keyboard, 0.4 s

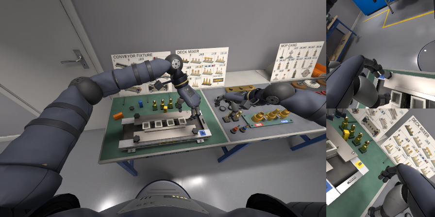R 309 432 349, 0 100 0, -42 0 91, 68, tips 15 5 124, 23 89 125, 7 88 126, -10 40 66, -21 39 60. L 105 401 305, 0 100 1, -74 0 67, 44, tips 15 -17 124, 24 -77 126, 7 -76 125, -10 -40 66, -22 -39 60. Base. Head 0 50. Camera 603, 0 77 64, 100 0 0

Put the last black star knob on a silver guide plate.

R> x1 L> a67 r50 w37 q20 x1
